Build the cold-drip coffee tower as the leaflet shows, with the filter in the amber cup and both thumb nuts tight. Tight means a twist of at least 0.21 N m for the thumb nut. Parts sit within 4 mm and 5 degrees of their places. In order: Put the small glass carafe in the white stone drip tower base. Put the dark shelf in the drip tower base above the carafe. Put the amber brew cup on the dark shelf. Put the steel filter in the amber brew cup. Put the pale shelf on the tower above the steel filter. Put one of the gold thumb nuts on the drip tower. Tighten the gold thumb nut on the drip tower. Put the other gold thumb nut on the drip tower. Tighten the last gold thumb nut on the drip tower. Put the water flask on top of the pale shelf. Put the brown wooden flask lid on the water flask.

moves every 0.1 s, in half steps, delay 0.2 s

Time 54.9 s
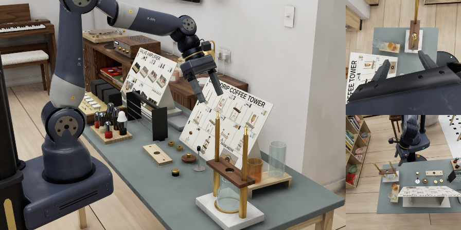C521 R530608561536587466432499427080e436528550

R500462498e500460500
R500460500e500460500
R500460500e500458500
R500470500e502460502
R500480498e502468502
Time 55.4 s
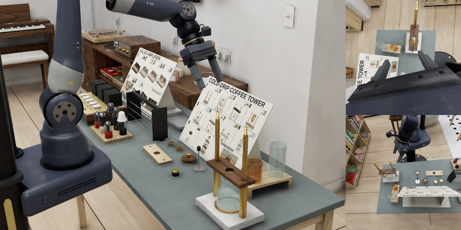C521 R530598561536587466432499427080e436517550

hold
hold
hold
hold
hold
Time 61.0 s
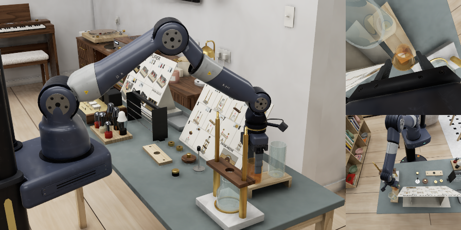C521 R565670559500600500514500401069e499558551

R498498498500502500495
hold
R498498500500500500495
R498498500500500500495
R498498500500500500495
R498498500500500500495
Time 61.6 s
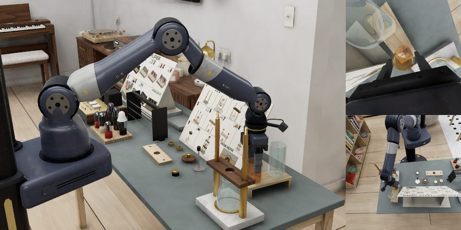C521 R565670559500600500513500401059e499558551

R500498500500500500495
R500500500500500500495
hold
R498500498500500500495
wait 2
R498494500500500500504
R498486500
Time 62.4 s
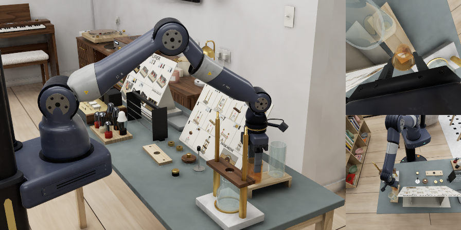C521 R565670559500600500513500401053e499559551

R498476500
R498468500
R498460500
R498454498
R496452496500504500500
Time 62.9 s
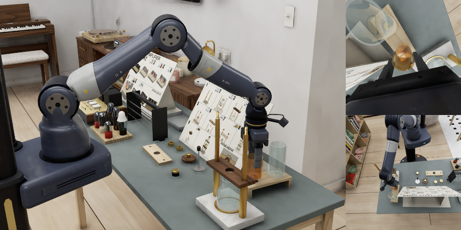C521 R565664559500600500513500401053e497556551

R498450492500512500500
R497452488500522500500
R497452484500528500500
R495452480500530500500
R495452476500532500500
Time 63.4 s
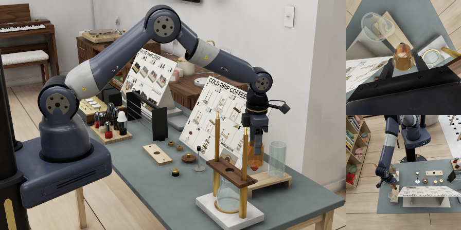C521 R565652557500600500501500400053e493549550

R495452476500532500500
R495452478500532500500
R493458480500532500500
R493466478500532500500
R491472474500530500500
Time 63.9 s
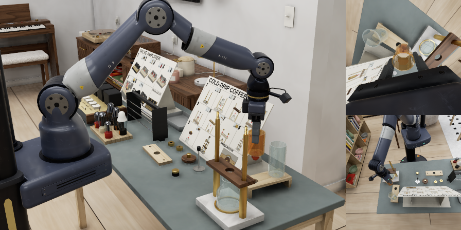C521 R564640551500600500472500404053e489543547

R489478473498530500500
R487484473498532500500
R483486471500532500500
R481488471500532500500
R483486473500532500500
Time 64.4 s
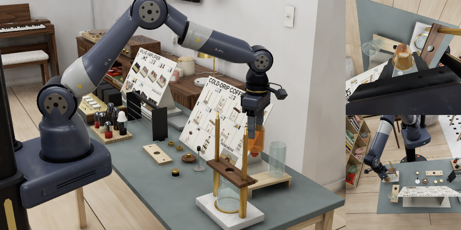C521 R561634544499600499445499417053e485538544

R483490475500530500500
R481490475500530500500
R473492477500530500500
R469496477500528500500
R465500476500526500500
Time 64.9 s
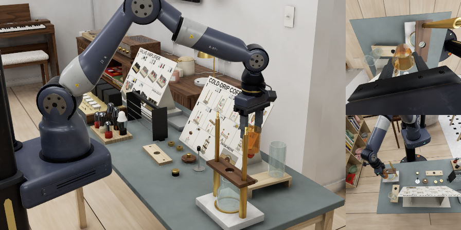C521 R556631537499600500423499436053e482535540

R463502476500526500500
R461502478500526500500
R459504480500524500500
R463504482500522500500
R467502484500520500500
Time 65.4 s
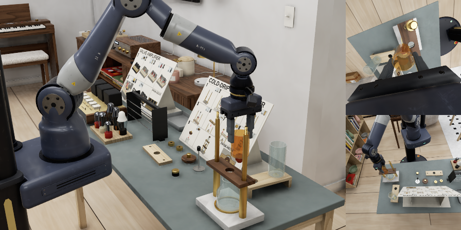C521 R547632531500600500410500457053e476529538

R477500489500514500500
R486500495498508500500
R492500498
hold
hold
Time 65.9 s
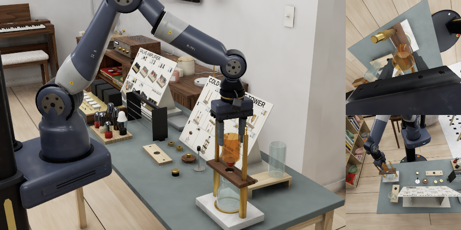C521 R541633528500600500405499470053e472526536

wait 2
R498500500502500500500
R498502500
R498504498
R500508498
R500510500
R498510500
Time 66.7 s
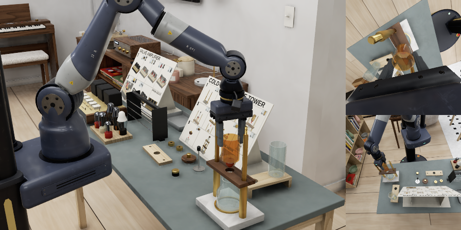C521 R541634528499600500405500470053e472526536

R498508502
R498510500
R498510500
R498510500
R498508500
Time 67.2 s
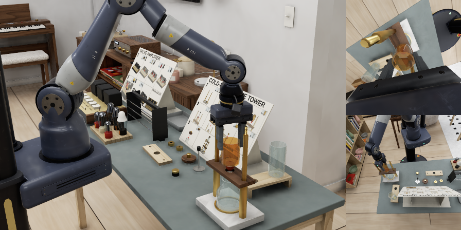C521 R541637528500600500405500470053e473528536

R498508500
R498510500
R498510500
R498508500
R498508500
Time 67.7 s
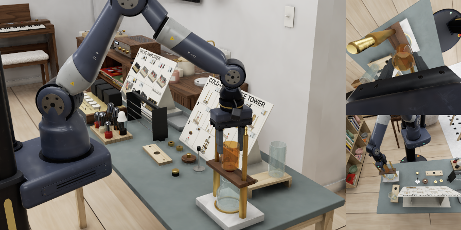C521 R541640528500600500405500470053e475529536

R498510500
R500510500
R500506500
R500498500
hold
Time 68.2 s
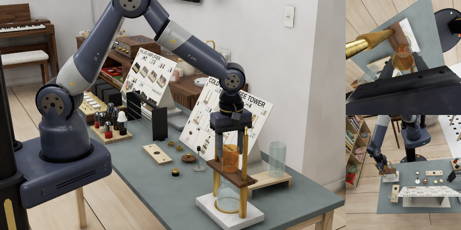C521 R540642528500600500405500470053e476530536

hold
hold
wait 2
R498500500500500500515
hold
hold
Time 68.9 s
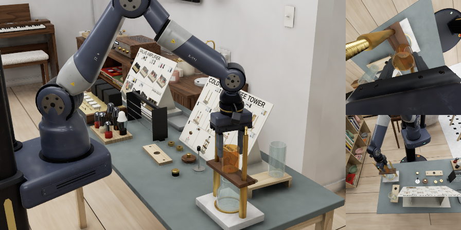C521 R541642528500600500405500470053e476530536

hold
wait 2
R498488500
R496474500
R496452498
R498432496
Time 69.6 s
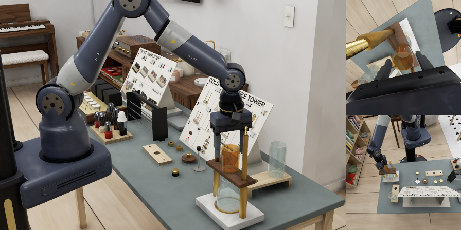C521 R540641528499600500405499470068e475529536

R500414498
R500406502
R500404502
R500408502500500500497
R497424516500496500507
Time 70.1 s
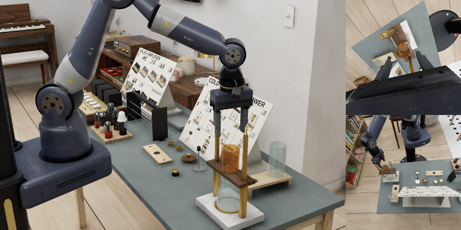C521 R540622527500600500405500470068e467523537

R490444537500492500495
R483470565500486500500
R478488587500482500495
R476500595500482500495
R474502593500482500495
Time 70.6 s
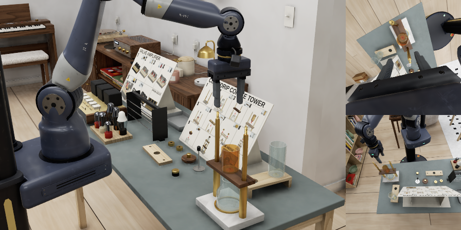C521 R539605535500600500407500464060e459518540

R476512587502484500495
R482522583502486500495
R486530581500490500500
R486540577500492500500
R481554571
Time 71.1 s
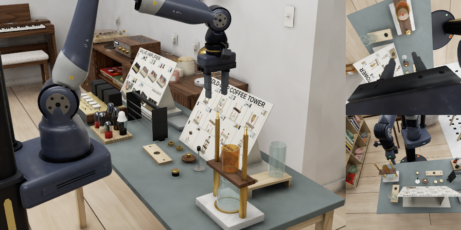C521 R533607560500600500413500450048e455517548

R477562563502498500497
R479568561
R481572561
R483572561
R483574561500500500496
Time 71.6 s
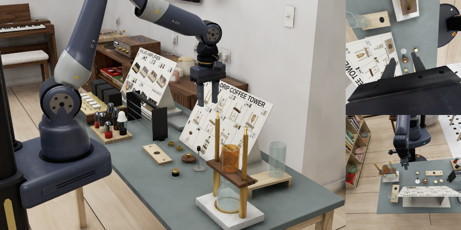C521 R528622579500600500416500447045e459520556

R485574557
R486576549
R488582537
R491584524
R497582512
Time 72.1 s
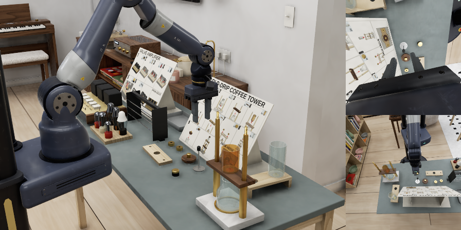C521 R524643595500600500416500447041e468527567

R500574504
R500552502
R498530500
R496512500
hold
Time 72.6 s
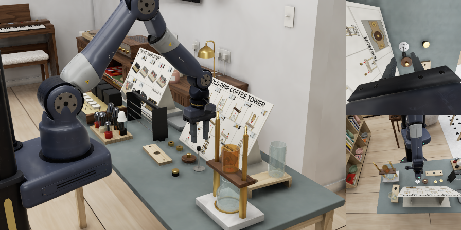C521 R523663599500600500416499447041e477538574

hold
R500498498
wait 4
R498502500500500500503
R498506500502500500495
R498514500502500500495
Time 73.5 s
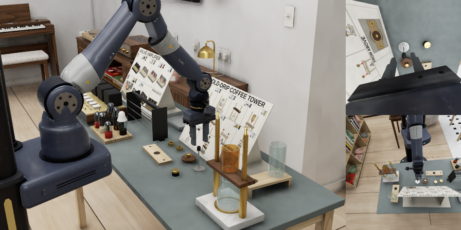C521 R523665599500600500416500447041e478539575

R498522500500500500495
R500526500
R502524500500500500495
R500516500
R498508500500500500497
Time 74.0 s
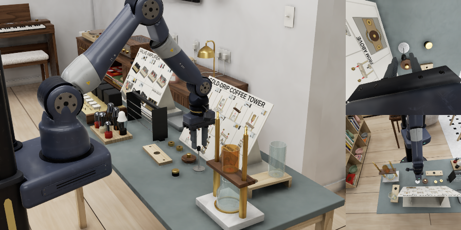C521 R523670599500600500416500446033e480542576

R498504500
hold
hold
hold
R498498498500500500495
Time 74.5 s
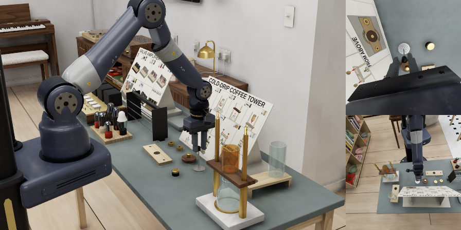C521 R523672599499600500416500446026e481544577

hold
R500498498500500498495
hold
R498498498502498500495
hold
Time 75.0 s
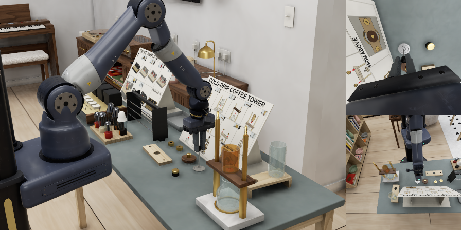C521 R523672599500600500416500446016e481544577

R500500498500500500496
hold
R498498500500500500496
hold
hold
hold
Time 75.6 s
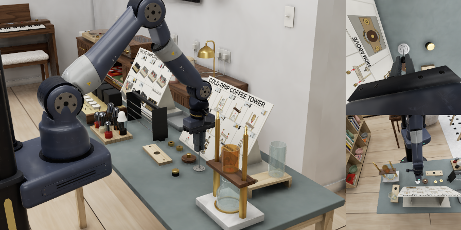C521 R523672599500600501416500446013e481543577

R500492498
R500484498
R498470498
R498456498
R502442496
R508434490
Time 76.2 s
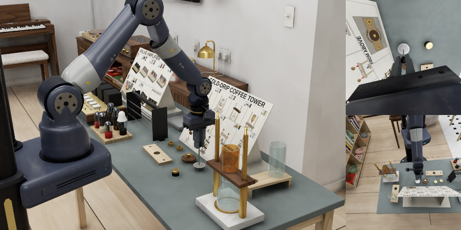C521 R523668599500600501416500446013e479541576

R519430475
R528428461
R532428450
R531428446
R531428446
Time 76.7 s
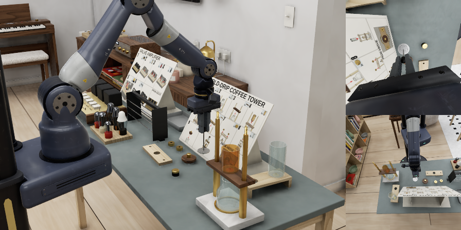C521 R528650593500600501416500446013e473532569

R533426446
R533430446
R531438446
R533444446500502500500
R535448444500504500500
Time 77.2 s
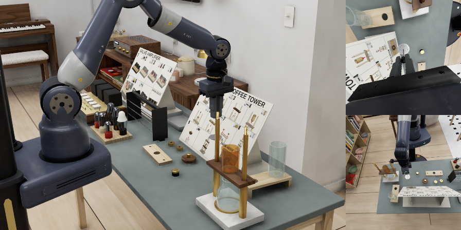C521 R537631579500600501416500446013e469526559

R535450440498504500500
R535452434498506500500
R537458428500508500500
R536466424500508500500
R536472424500508500500
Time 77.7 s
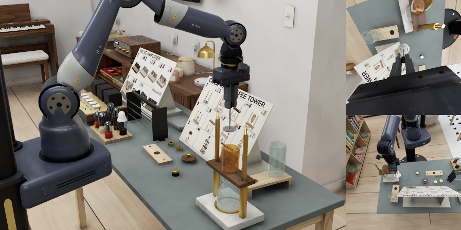C521 R546618563500600501414500450013e469525551

R534474424500508500500
R529478427500508500500
R519484433498508498500
R503492444498506498500
R486496455
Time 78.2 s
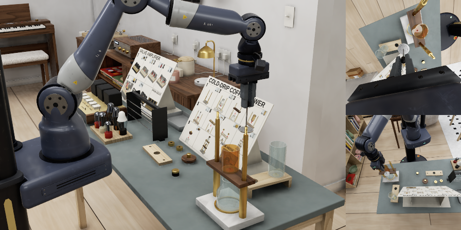C521 R555611543499600501410500456013e474528543

R470502467500502500500
R461506474
R457508476
R457510476
R461508480
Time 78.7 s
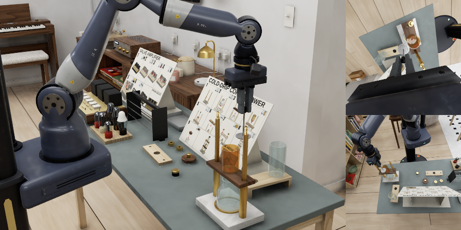C521 R550611532500600501409500458013e470525539

R465506482
R475506485
R484504491
R492502494
hold
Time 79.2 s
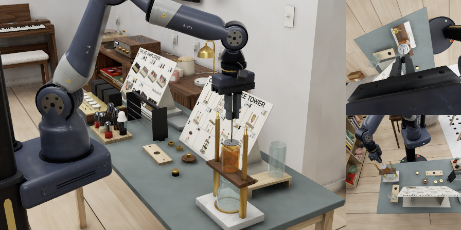C521 R541614527500600501409500458013e464521537

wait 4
R498500500
R498502500
R498504502
R498506502
R498508500
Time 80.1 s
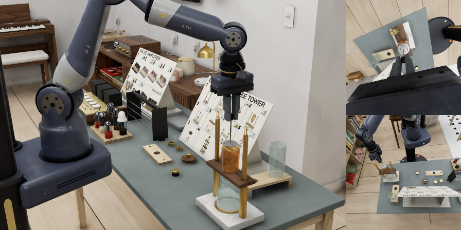C521 R540614527500600500409500458013e464521537

R498510500
R498510500
R498510502
R498510500
R498510500
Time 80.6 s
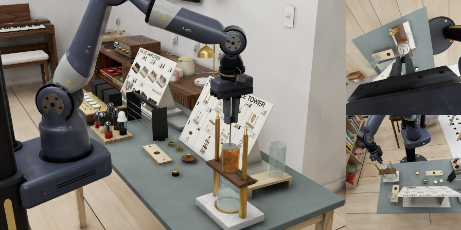C521 R540617527500600500409500458013e464522537

R498510500
R498510500
R498508500
R498508500
R498510500
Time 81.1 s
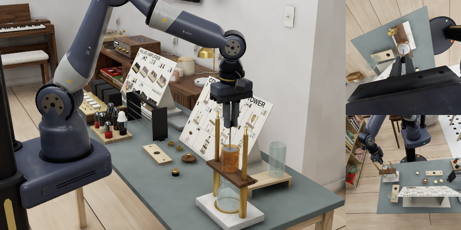C521 R540620527500600500409500458013e465522536

R498510500
R500510502
R500510502
R500510500
R500510498
